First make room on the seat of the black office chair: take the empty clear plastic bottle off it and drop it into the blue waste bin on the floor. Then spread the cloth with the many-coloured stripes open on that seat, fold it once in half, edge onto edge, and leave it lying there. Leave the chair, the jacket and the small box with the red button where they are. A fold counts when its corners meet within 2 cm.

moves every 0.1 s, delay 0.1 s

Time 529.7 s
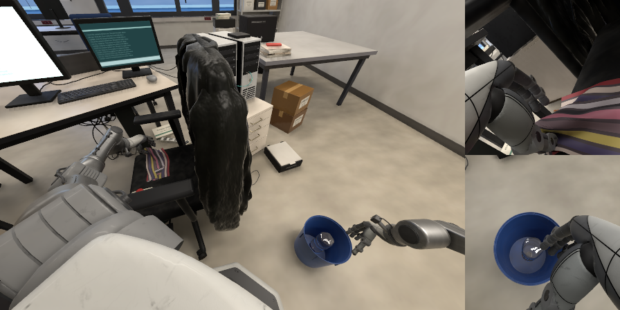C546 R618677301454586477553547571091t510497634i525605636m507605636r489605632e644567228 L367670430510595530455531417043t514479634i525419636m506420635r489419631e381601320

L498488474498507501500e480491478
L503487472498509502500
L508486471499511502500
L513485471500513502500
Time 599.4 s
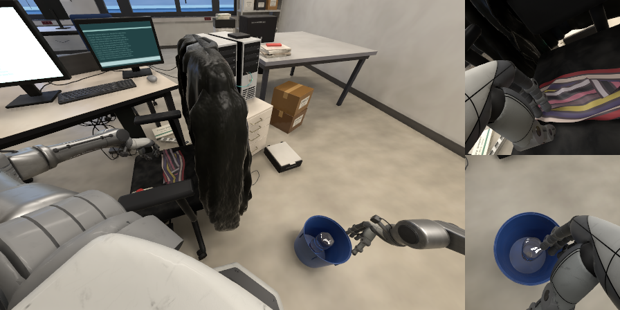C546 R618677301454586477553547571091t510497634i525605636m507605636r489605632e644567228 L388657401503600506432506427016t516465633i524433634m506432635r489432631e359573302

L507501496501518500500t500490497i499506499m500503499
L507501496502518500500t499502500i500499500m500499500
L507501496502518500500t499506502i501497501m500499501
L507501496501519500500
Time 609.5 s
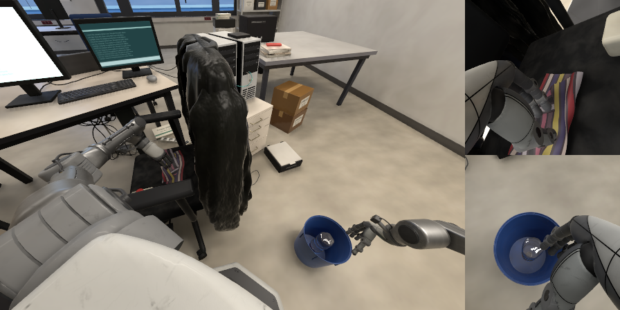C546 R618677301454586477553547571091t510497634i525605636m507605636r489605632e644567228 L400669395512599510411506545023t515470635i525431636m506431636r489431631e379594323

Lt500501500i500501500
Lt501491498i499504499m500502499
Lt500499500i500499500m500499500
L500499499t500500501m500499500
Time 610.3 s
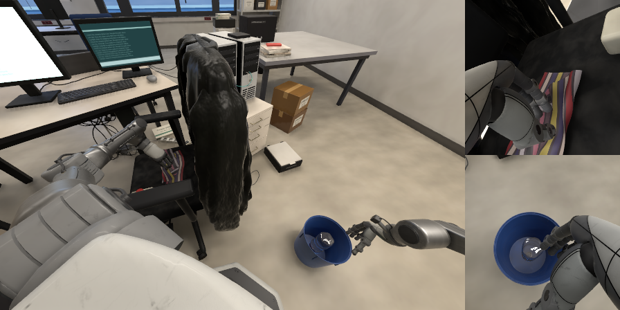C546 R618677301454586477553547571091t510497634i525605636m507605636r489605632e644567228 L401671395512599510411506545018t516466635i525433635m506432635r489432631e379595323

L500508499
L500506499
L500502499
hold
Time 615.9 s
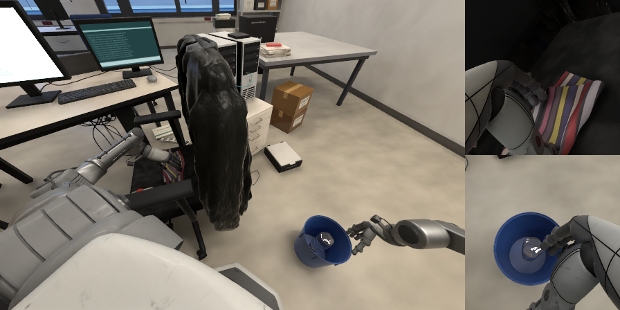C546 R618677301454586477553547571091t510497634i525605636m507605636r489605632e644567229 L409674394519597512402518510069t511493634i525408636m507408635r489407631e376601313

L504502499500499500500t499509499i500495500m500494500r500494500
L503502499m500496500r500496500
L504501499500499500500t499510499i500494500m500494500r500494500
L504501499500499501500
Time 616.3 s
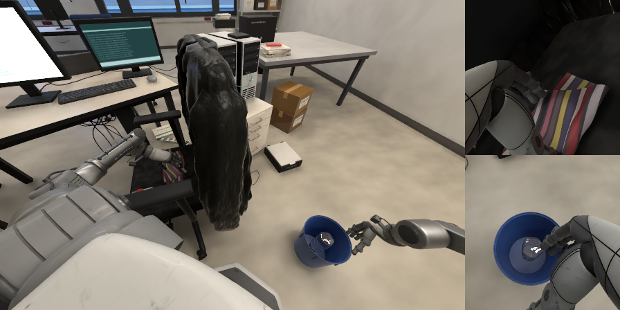C546 R618677301454586477553547571091t510497634i525605636m507605636r489605632e644567229 L411674394518598512402517508081t510499633i525402636m507402635r489401631e375601312

L504501499500499501500t499510499i500494500m500494500r500494500
L504501499t499507499m500497500r500497500
L504501499500499501500t499508499i500495500m500495500r500495500
L503501499t499509498i500493500m500493500r500493500
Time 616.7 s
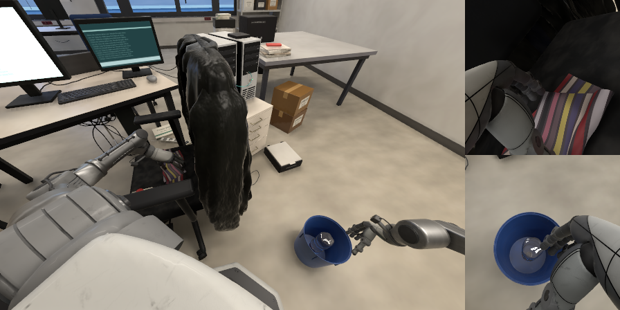C546 R618677301454586477553547571091t510497634i525605636m507605636r489605632e644567228 L413674394515598512401515507096t509508633i525395636m507396635r489395632e375601311

Lt498512496i500491498m500490499r500490499
Lt499510496r500493498
hold
Lt500502498
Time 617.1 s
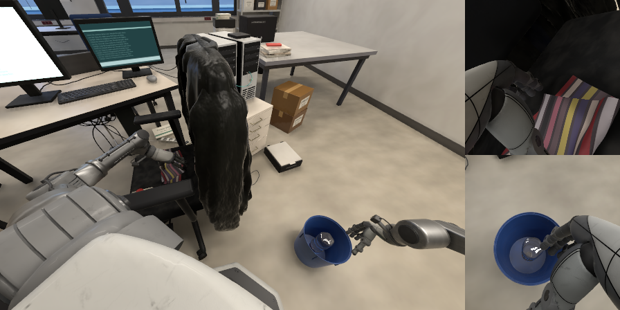C546 R618677301454586477553547571091t510497634i525605636m507605636r489605632e644567228 L413675394514598512401514506104t508518630i525386634m507386635r488385631e375601311

Lt500499500
L500498499t500498501
Lt501495502
L500494499t501494502
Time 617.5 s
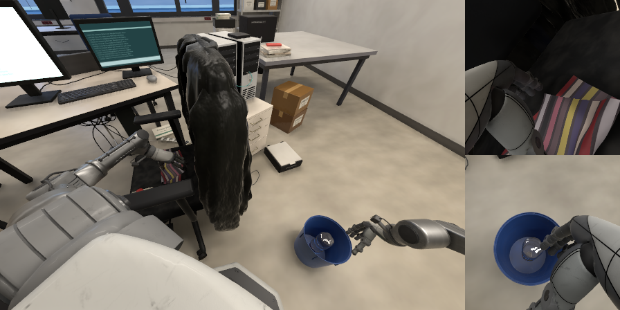C546 R618677301454586477553547571091t510497634i525605636m507605636r489605632e644567228 L413674394515598512401514506104t508519630i525385634m507385634r488384630e375601311

L500486499
L500481500500497500500t500497501i500502501m500501500r500502502
L501483500500494500500t500493502i500505501m500503500r500506502
L501488500500490501500t500498501i500504501m500503501r500502501
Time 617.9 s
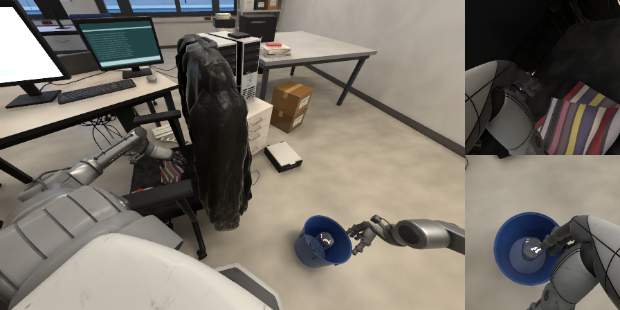C546 R618677301454586477553547571091t510497634i525605636m507605636r489605632e644567228 L413669394514598513401514503104t508513631i525386634m507386634r488386631e373599310

L501492500499486501500t500498501i500499500m500499500r500501500
L500493501499484501500t500491503i500505502m500503501r500503500
L501492501500483502500t500501500i500504500m500502500r500501500
L501492501500482502500t500500501i500504500m500504500r500504500
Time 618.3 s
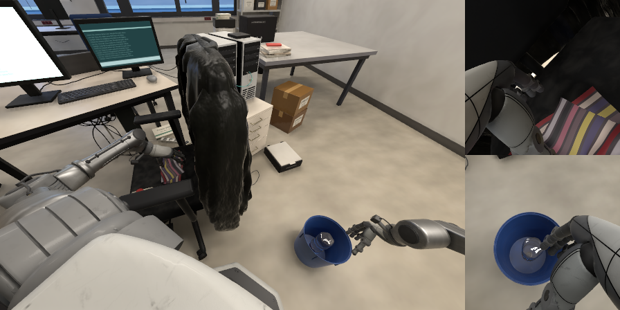C546 R618677301454586477553547571091t510497634i525605636m507605636r489605632e644567228 L413666395509599514402511481100t509506634i525391636m507389635r488390631e369596305

L501492501500482502500t500499499i500501499m500505500r500504500
L501493501500482502500t501495500i500504500m500506500r500505500e491488492
L501493500500483501500t501495500m500505500r500504500e492488493
L501492500500483501500t501495500i500505500m500505500r500505500e495494494
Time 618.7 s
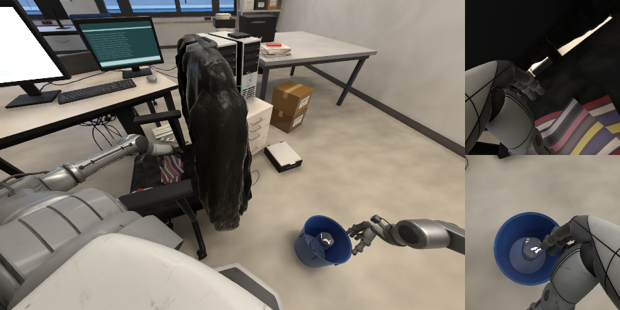C546 R618677301454586477553547571091t510497634i525605636m507605636r489605632e644567228 L413663395502599514411508455092t510504634i525396636m507395635r488395631e364591300

L501492501500482502500t501495500m500504500r500504500
L502493501500482502500t501495500i500504500m500505500r500505500
L502493501499482502500i500501500m500501500r500504500
L501493501499482502500t500489500i500506500m500504500r500505500
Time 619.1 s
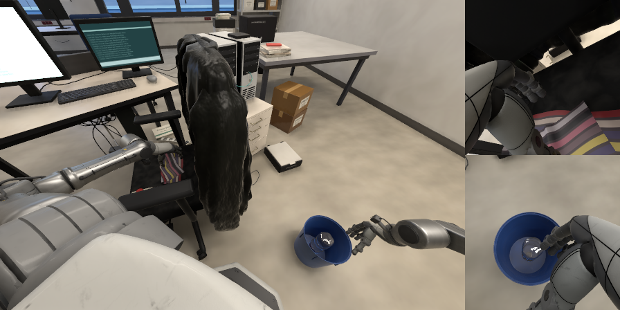C546 R618677301454586477553547571091t510497634i525605636m507605636r489605632e644567228 L414660396496599513424506435082t511498634i525400636m507400635r489400631e363591296

L501493501500482502500t500499500i500501500m500502500r500501500
L501493501500483502500t500498500i500503500m500505500r500503500
L501493502500483502500t500498500i500504500m500505500r500505500
L501493502499483502500t501496500m500505500
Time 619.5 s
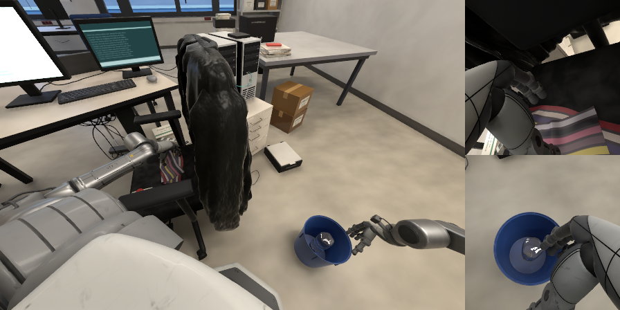C546 R618677301454586477553547571091t510497634i525605636m507605636r489605632e644567228 L414657397490599509447503415073t511493634i525405636m507405635r489405631e366600293

L501493501499484502500t501496500i500504500m500505500r500504500
L501494501500487502500t501496500i500505500m500505500r500504500
L500496500500490502500t500492500m500502500
L500497500500494501500t501482498i499510499m500505499
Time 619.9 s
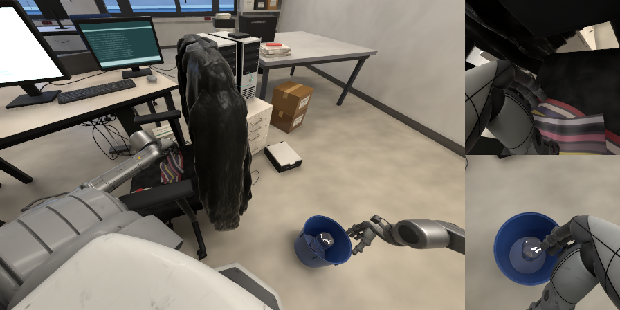C546 R618677301454586477553547571091t510497634i525605636m507605636r489605632e644567228 L414654398486599506467501406061t512488634i525411636m507411635r489411631e371607293

Lt500499500i500501500m500501500
Lt499506500i500498500
hold
hold
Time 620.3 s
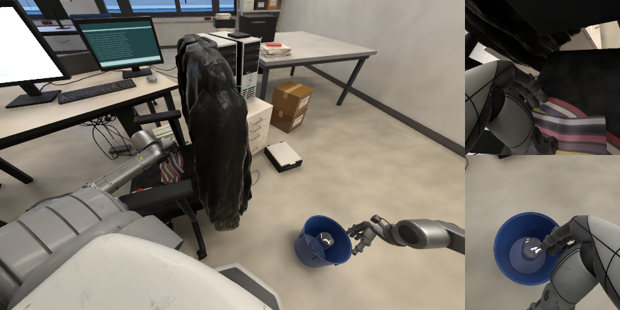C546 R618677301454586477553547571091t510497634i525605636m507605636r489605632e644567228 L414654398486599505470501404055t513484634i525413635m507413635r489412631e372609293

Le494488505
L500499500e482467511
Le478452516
Le481448519
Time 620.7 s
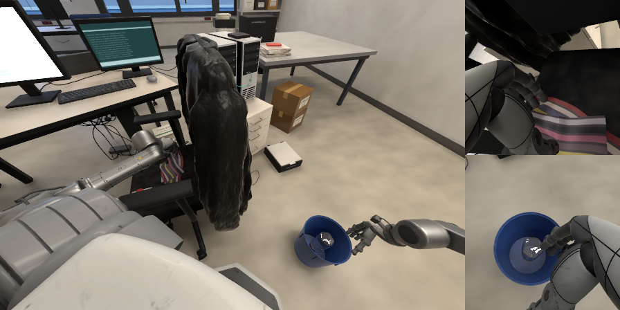C546 R618677301454586477553547571091t510497634i525605636m507605636r489605632e644567228 L414654398485599505470501405058t513486634i525412635m507413635r489412631e368602295

Le486448521
Le491451521
Le496453522
Le500454523
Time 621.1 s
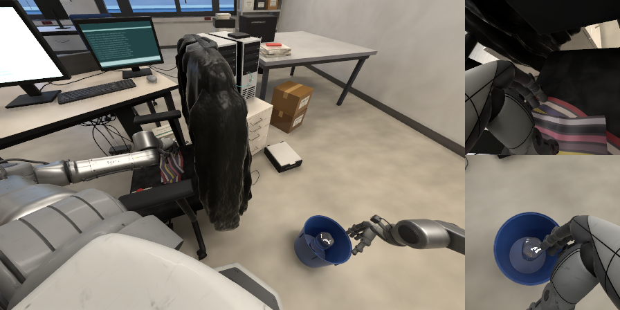C546 R618677301454586477553547571091t510497634i525605636m507605636r489605632e644567228 L414654398485599505470501404058t513486634i525412635m507412635r489412631e362580304

Le503457522
L501498499e506463521
Le508469520
Le506480512
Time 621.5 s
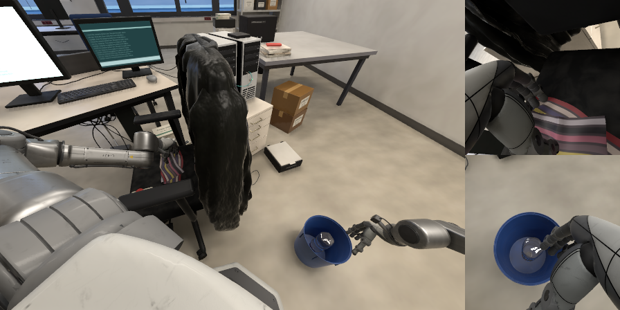C546 R618677301454586477553547571091t510497634i525605636m507605636r489605632e644567228 L414654398485599505470501404058t513486634i525412635m507412635r489412631e362561313

hold
L499499499
hold
hold
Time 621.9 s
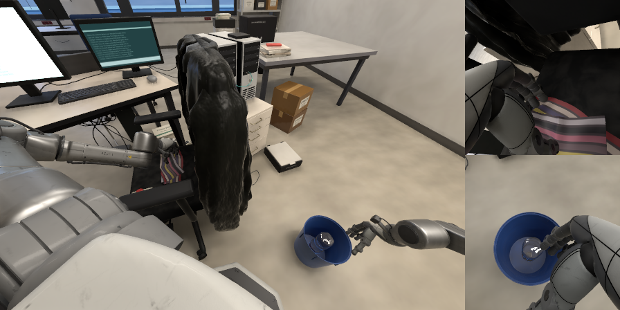C546 R618677301454586477553547571091t510497634i525605636m507605636r489605632e644567228 L414655398486599505470501405058t513486634i525412635m507412635r489412631e364556316

L502506499500496501500
L504514499500492501500
L507520499500490502500
L508523498501488502500
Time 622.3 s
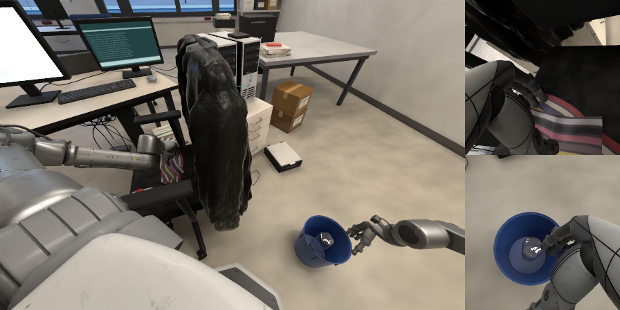C546 R618677301454586477553547571091t510497634i525605636m507605636r489605632e644567228 L415659398484599504478500402058t513486634i525412635m507412635r489412631e364562316

L508522498501489502500
L506519498501492502500
L504517498500495501500
L502515499
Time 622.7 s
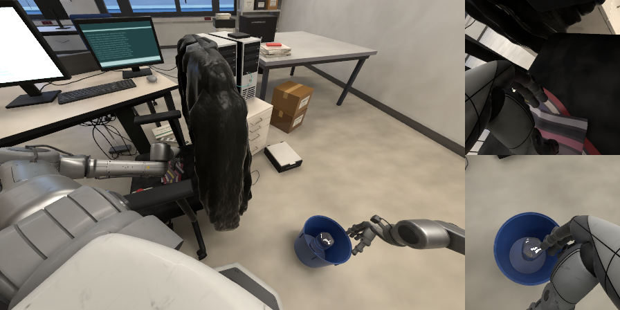C546 R618677301454586477553547571091t510497634i525605636m507605636r489605632e644567228 L418669397481598502493500400058t513486634i525412635m507412635r489412631e367578316

L501513500501499500500
L500511499
L500507498e502505501
hold
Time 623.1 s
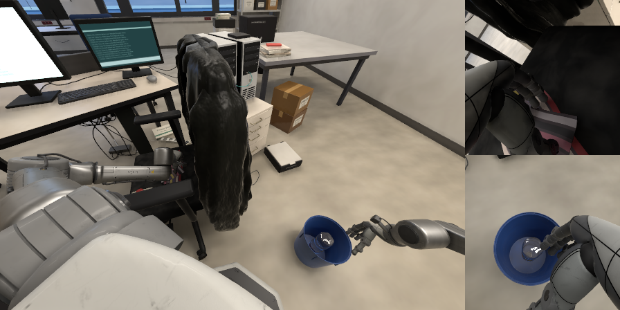C546 R618677301454586477553547571091t510497634i525605636m507605636r489605632e644567228 L418675397481598502494501400058t513486634i525412635m507412635r489412631e369585315

hold
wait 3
L500500500
L500501500
L500501500
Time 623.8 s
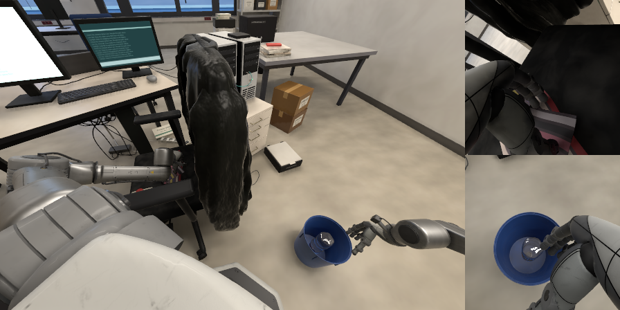C546 R618677301454586477553547571091t510497634i525605636m507605636r489605632e644567228 L418675397481598502494501400058t513486634i525412635m507412635r489412631e369585315

L500501499
L500502499i500499500
L499503499t500501500i501498500m500498500r500499500
L499503498499501500500t499503500i501494500m500496500r500496500
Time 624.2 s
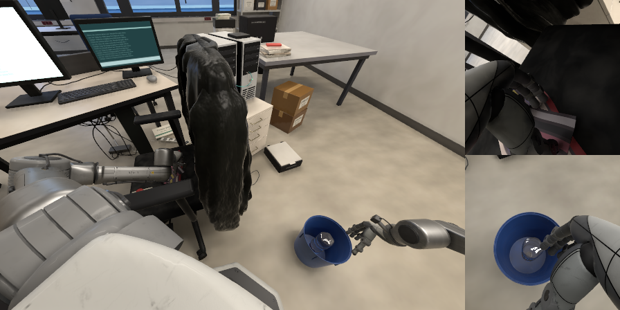C546 R618677301454586477553547571091t510497634i525605636m507605636r489605632e644567228 L418675397481598502494501400058t513486634i524413635m507412635r489412631e369585315

L499502496499503500500t500501500i501496500m500499500r500499500
L498502495499503500500t499504500i501492500m500497500r500497500
L498502495499502500500t500501500i501495501m500499500r500499500
L498502495499502500500t499504500i501493501m500496500r500496500
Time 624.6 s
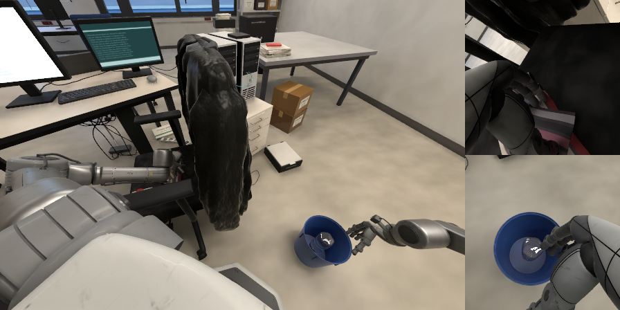C546 R618677301454586477553547571091t510497634i525605636m507605636r489605632e644567229 L418675396481598503491501400063t512489634i525409635m507410635r489409631e368584315

L498502495499502500500t500501500i501496501m500499500r500499500
L498503495499502500500t499504500i501494500m500496500r500496500
L499503496499502500500t500502500m500498500r500498500
L499503496499502500500t499505500i500494499m500495500r500495500
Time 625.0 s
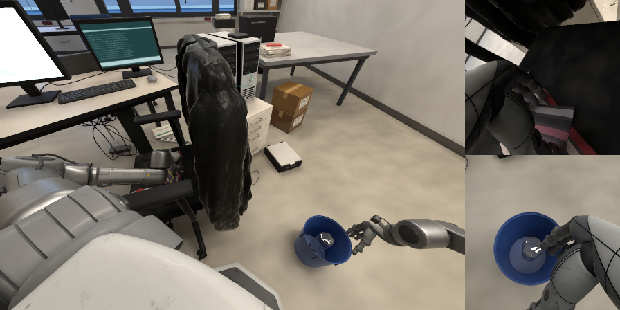C546 R618677301454586477553547571091t510497634i525605636m507605636r489605632e644567229 L417675395481598504488502401071t512492634i525403636m507406635r488406631e367583313

L498503495t500502500i501496500m500498500r500498500
L498503495499501501500t499505500i501494500m500495500r500496500
L498503495499502501500t500503500i501497500m500498500r500498500
L498503495t499507500i501495500m500496500r500496500
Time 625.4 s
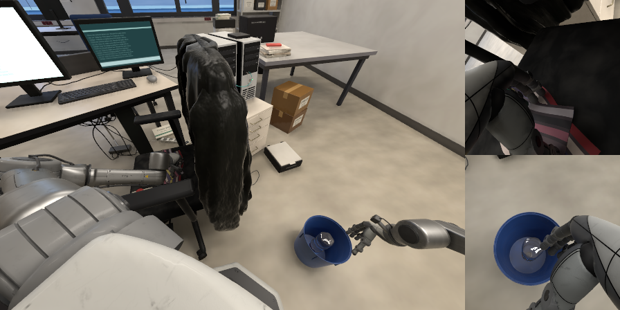C546 R618677301454586477553547571091t510497634i525605636m507605636r489605632e644567229 L417676394481598505486502401078t511495634i525398635m507403635r488402631e366583312

L498503495498501500500t498510499i501493499m500494500r500493500
Lt498514499i501490499m500491500r500491500
Lt498514497i500491499m499491500r500491500
Lt499510497i500491497
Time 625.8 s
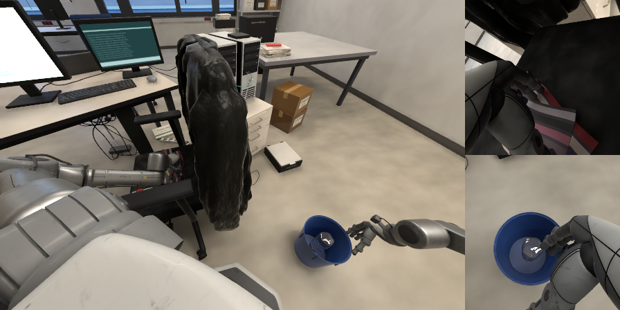C546 R618677301454586477553547571091t510497634i525605636m507605636r489605632e644567229 L416676392481598504484501401093t510504634i525392635m507396635r488395632e366582312

Lt500503499m500497500
Lt500497502i501497499
Lt500495501i500500501m500501500r500501500
Lt500487503i500508503m500504501r500504500
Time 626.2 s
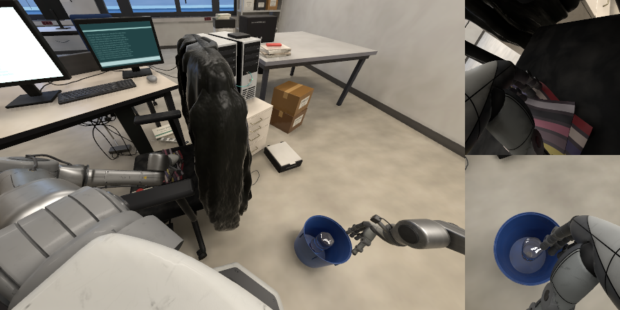C546 R618677301454586477553547571091t510497634i525605636m507605636r489605632e644567229 L416676392481598504484501401104t508514632i525383633m506389635r488388632e366582312

L500500499t500481504i500512504m500507501r500506500
L500492499t500482504i500512503m500507500
L499483499t500475503i500516504m500508500
L497478503500501500500t499473501i499516503m500509500
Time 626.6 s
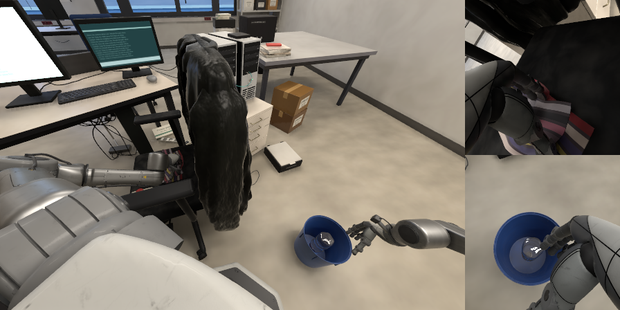C546 R618677301454586477553547571091t510497634i525605636m507605636r489605632e644567228 L416675392481598504484501401087t511497636i524394637m506395636r488394632e366581312

L495477508500502500500t497519496i500493498m500498500r500501500
L489482516500504500500t496525496i501488497
L483488524500506499500t497519496i501490496m500496499r500502500
L477492532500508499500t500499498i501499498m500504500r500504500
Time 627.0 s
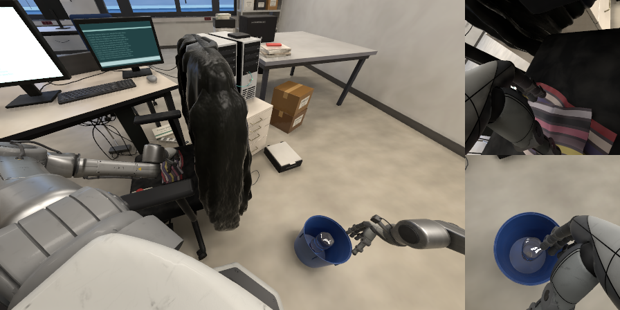C546 R618677301454586477553547571091t510497634i525605636m507605636r489605632e644567228 L414667395481598504482501402077t511493637i524401638m506399636r488395632e364571314

L473494537500509499500t501492499i500504498m500506500r500506500
L472496538500509499500t502490500i500507499m500508500r500508500
L473495538500509500500t502490500i500509500m500509500r500509500
L475495535500508500500t502490500i500510500m500510500r500510500
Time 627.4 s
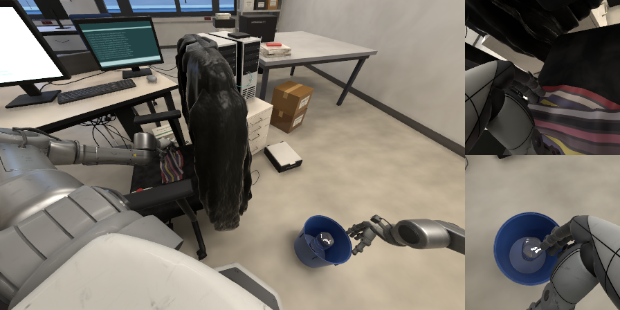C546 R618677301454586477553547571091t510497634i525605636m507605636r489605632e644567228 L404664409483598505469500405080t511496634i525399635m506402635r488400632e367566320

L478495530500507500500t502490500i500510500m500511500r500510500
L483496524501506500500t502490500i500510500m500511500r500510500
L488496517501504500500t501491500i500510500m500505500
L493496509t500498500i500505500m500505500r500505500
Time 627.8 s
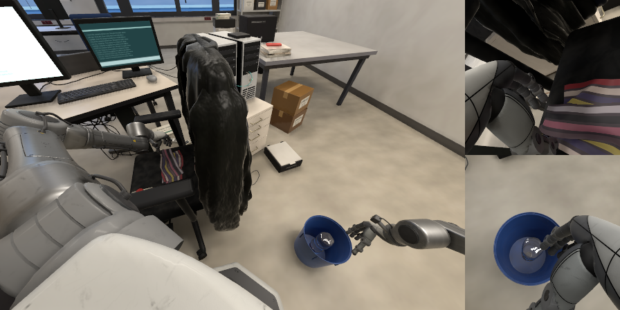C546 R618677301454586477553547571091t510497634i525605636m507605636r489605632e644567228 L393663424484599507458499409054t513483634i525412635m506415636r488413632e374561330

L497497503t500498500i500505500r500504500
Li500502500m500501500
Lt501488498i499507499m500503499r500502500
Lt500499500i500501500m500501500
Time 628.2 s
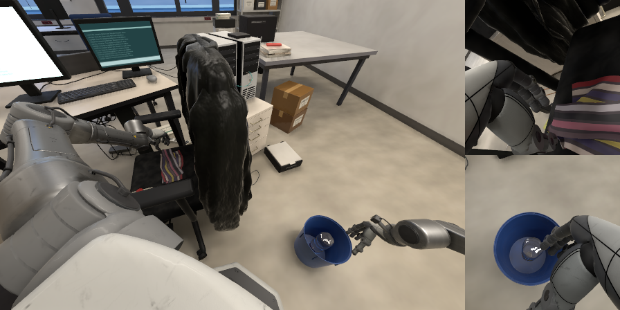C546 R618677301454586477553547571091t510497634i525605636m507605636r489605632e644567228 L391663428485599507456500410040t514478634i525421635m506421635r488421632e376560333

Lt500496500i500503500m500503500
Lt499505501i501498500m500499500
L501499498m500499500
Li500498500
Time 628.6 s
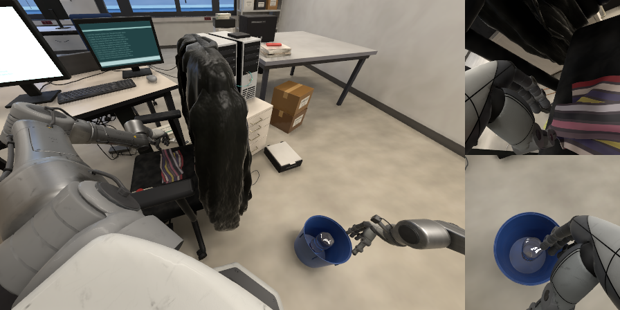C546 R618677301454586477553547571091t510497634i525605636m507605636r489605632e644567228 L391663428485599507456500410033t515473634i525424635m506423635r488422632e376560333

Lt500501500
hold
hold
L502500497500497500500t500503500i500497500m500497500r500497500
L502502495500492500500t500502500i500498500m500498500r500498500
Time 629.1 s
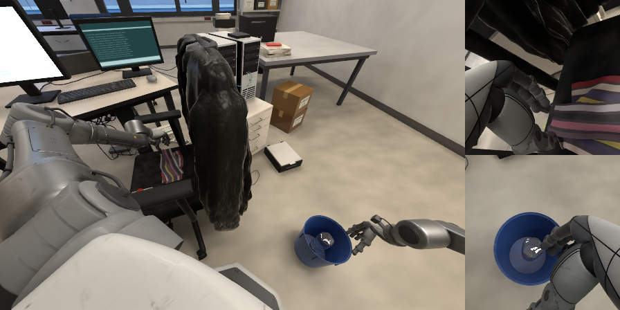C546 R618677301454586477553547571091t510497634i525605636m507605636r489605632e644567228 L391663428485599507456500410038t514476634i525422635m506422635r488422632e376560332

L501504494501488500500t499505500i500495500m500495500r500495500
L501505494501486500500t500502500i500499500m500499500r500499500
L501505494501486500500t499504500i500496500m500496500r500496500
L502504494501487500500t500501500i500499500m500499500r500499500
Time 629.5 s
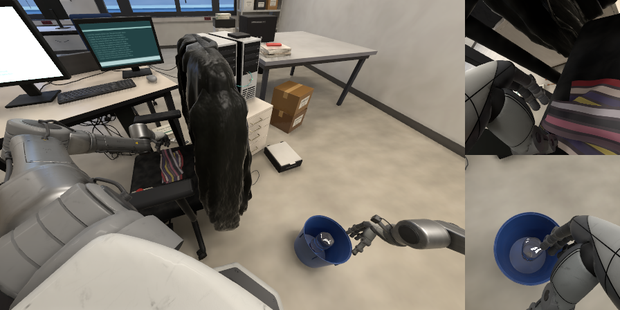C546 R618677301454586477553547571091t510497634i525605636m507605636r489605632e644567228 L392665425484599505474500403046t513480634i525418635m506418635r488418632e373567328

L501505495501490500500t499504500i500496500m500496500r500496500
L501507497501494500500t499507500i500493500m500493500r500493500
L501510498501497500500m500494500
L500512498
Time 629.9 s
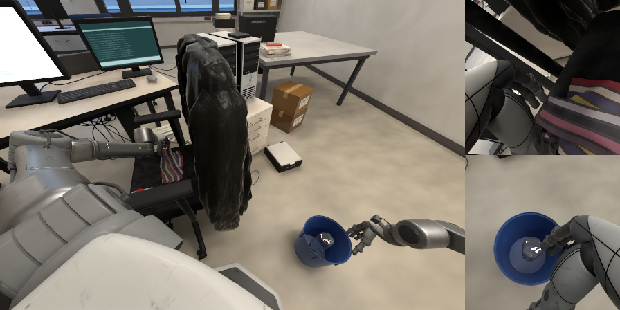C546 R618677301454586477553547571091t510497634i525605636m507605636r489605632e644567228 L392669424483599504487501401059t513486634i525412635m506412635r488411632e372573325

L500512499
L501510499500500500500
L501505499
L500501499
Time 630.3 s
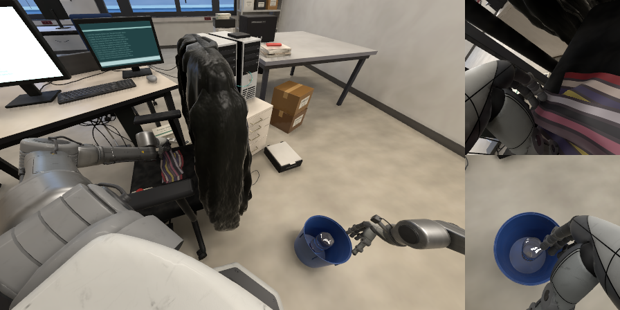C546 R618677301454586477553547571091t510497634i525605636m507605636r489605632e644567228 L392674424483599503487501401062t512488634i525410635m506410635r488409632e373579325

hold
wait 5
L500499500500499500500i500500501r500501500
L500500501500498500500
L501502500500498501500i500501500
